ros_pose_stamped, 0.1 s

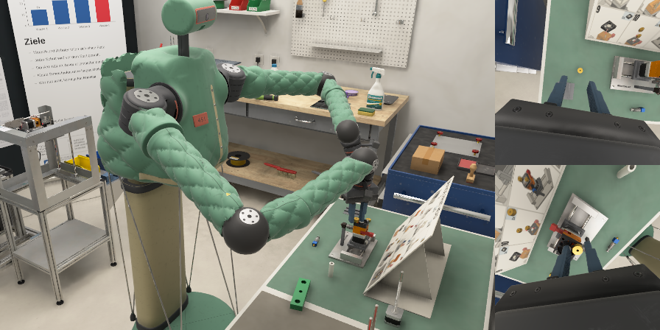R 713 64 135, 0 0 -100, -71 -71 0, 27. L 663 305 151, 42 -3 -91, -8 -100 0, 39. Base. Camera 1040 -1224 900, -46 79 -41, 86 51 1
right_pose: {position: {x: 0.7129, y: 0.0642, z: 0.1353}, orientation: {x: -0.923, y: 0.384, z: 0.000, w: 0.001}}
right_gripper: {position: 0.0269}
left_pose: {position: {x: 0.6635, y: 0.3049, z: 0.1515}, orientation: {x: 0.975, y: -0.038, z: 0.217, w: 0.009}}
left_gripper: {position: 0.0386}
base: {forward: 0.0000, left: 0.0000, turn_left: 0.000}

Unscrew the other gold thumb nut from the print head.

right_pose: {position: {x: 0.7130, y: 0.0637, z: 0.1349}, orientation: {x: -0.804, y: 0.595, z: 0.000, w: 0.001}}
right_gripper: {position: 0.0219}
left_pose: {position: {x: 0.6636, y: 0.3049, z: 0.1514}, orientation: {x: 0.975, y: -0.038, z: 0.217, w: 0.009}}
